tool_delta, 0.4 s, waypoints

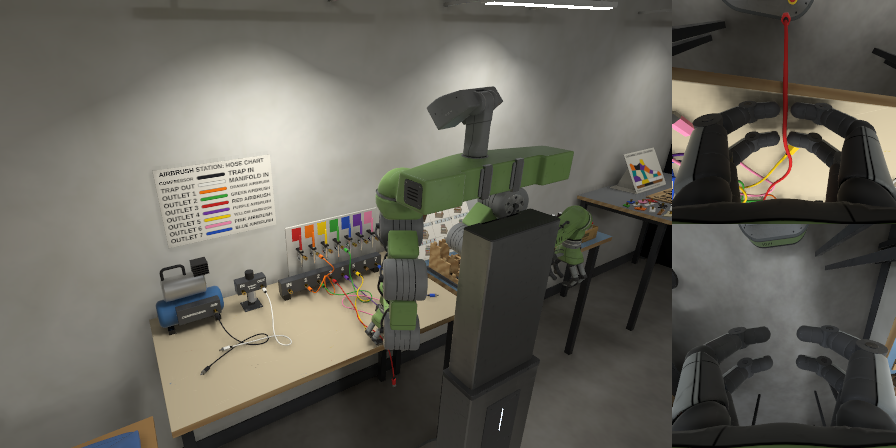R 815 787 1271, 0 100 0, -41 0 91, 25, tips 18 -21 131, 18 21 130, -18 21 131, -18 -21 131. L 139 977 1212, -14 97 19, -81 0 -58, 10, tips 18 14 130, 18 -12 131, -18 -12 131, -18 12 131. Base. Camera 982, -1 39 92, 100 3 0

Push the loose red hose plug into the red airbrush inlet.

R500500500500500500499t500500500i500501500m500500500r500499500 L501500501500500500490t500494500i500507500m500507500r500493500 B500500500
